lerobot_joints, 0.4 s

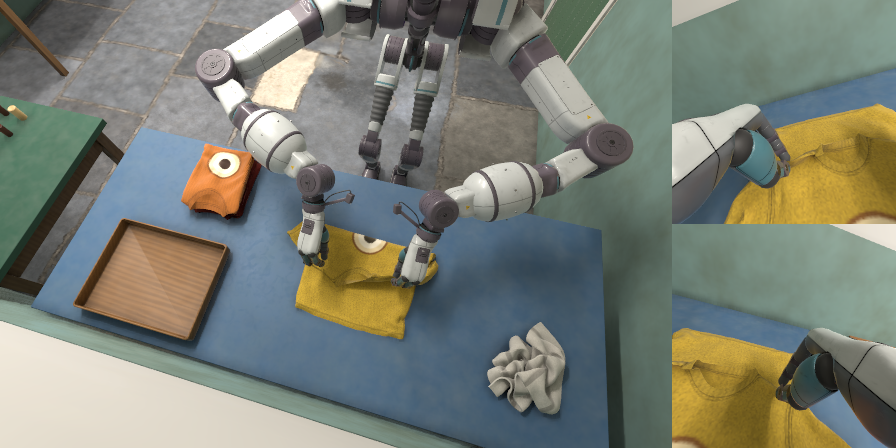R joints 111 47 -89 107 38 -62 91, 833 -125 63, 17 25 -95, 97 -23 11, 0, tips 21 48 153, 24 70 155, 9 54 91. L joints 110 45 -88 106 38 -62 89, 835 104 62, 16 -25 -96, -98 -19 -12, 0, tips 19 -50 151, 25 -67 154, 9 -56 78. Torso joints 352. Base. Camera 1121 14 1053, -38 -12 -92, -25 97 -2
{"right_j1.pos": 110.9, "right_j2.pos": 47.1, "right_j3.pos": -89.3, "right_j4.pos": 107.0, "right_j5.pos": 37.8, "right_j6.pos": -62.0, "right_j7.pos": 91.0, "right_grip.pos": 0, "right_thumb_x.pos": 21.3, "right_thumb_y.pos": 48.2, "right_thumb_z.pos": 153.1, "right_index_x.pos": 24.4, "right_index_y.pos": 69.7, "right_index_z.pos": 155.1, "right_middle_x.pos": 8.9, "right_middle_y.pos": 54.2, "right_middle_z.pos": 91.2, "left_j1.pos": 110.1, "left_j2.pos": 45.2, "left_j3.pos": -88.4, "left_j4.pos": 106.2, "left_j5.pos": 37.7, "left_j6.pos": -61.7, "left_j7.pos": 89.2, "left_grip.pos": 0, "left_thumb_x.pos": 19.0, "left_thumb_y.pos": -50.4, "left_thumb_z.pos": 151.2, "left_index_x.pos": 25.4, "left_index_y.pos": -66.8, "left_index_z.pos": 153.9, "left_middle_x.pos": 8.8, "left_middle_y.pos": -56.0, "left_middle_z.pos": 78.3, "t1.pos": 352.3, "forward.pos": 0.0, "left.pos": 0.0, "turn_left.pos": 0.0}

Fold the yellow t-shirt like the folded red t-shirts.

{"right_j1.pos": 111.0, "right_j2.pos": 47.5, "right_j3.pos": -88.8, "right_j4.pos": 108.3, "right_j5.pos": 36.9, "right_j6.pos": -62.7, "right_j7.pos": 91.5, "right_grip.pos": 0, "right_thumb_x.pos": 22.9, "right_thumb_y.pos": 67.6, "right_thumb_z.pos": 146.9, "right_index_x.pos": 27.5, "right_index_y.pos": 49.7, "right_index_z.pos": 148.1, "right_middle_x.pos": 8.9, "right_middle_y.pos": 54.1, "right_middle_z.pos": 89.2, "left_j1.pos": 110.2, "left_j2.pos": 45.6, "left_j3.pos": -87.8, "left_j4.pos": 107.4, "left_j5.pos": 36.7, "left_j6.pos": -62.4, "left_j7.pos": 89.7, "left_grip.pos": 0, "left_thumb_x.pos": 24.0, "left_thumb_y.pos": -68.5, "left_thumb_z.pos": 143.9, "left_index_x.pos": 28.7, "left_index_y.pos": -46.6, "left_index_z.pos": 145.1, "left_middle_x.pos": 8.8, "left_middle_y.pos": -56.1, "left_middle_z.pos": 79.0, "t1.pos": 352.2, "forward.pos": 0.0, "left.pos": -0.2, "turn_left.pos": 0.0}
